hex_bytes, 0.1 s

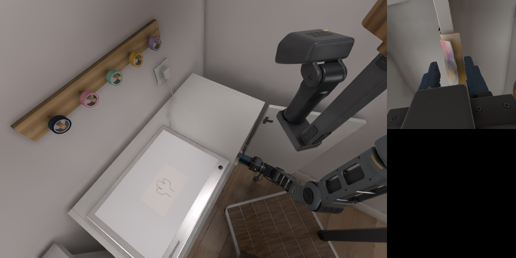R 239 1000 407, -85 8 51, 6 100 -5, 42. Camera 1446, -3 85 52, 100 4 0

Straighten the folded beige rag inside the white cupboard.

8008008008008008008CA
